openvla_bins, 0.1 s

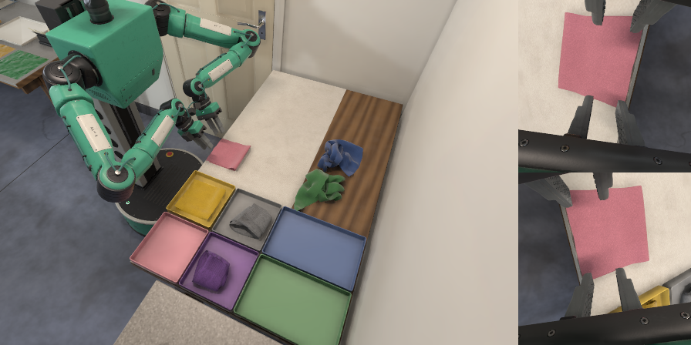R -218 -111 1276, 52 61 60, 77 -4 -64, 30. L -177 -184 1338, 42 78 46, -77 5 63, 30. Base. Camera 1013, 0 -61 -79

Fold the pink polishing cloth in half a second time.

128 128 127 128 128 128 69 128 128 128 128 128 128 70 128 128 128
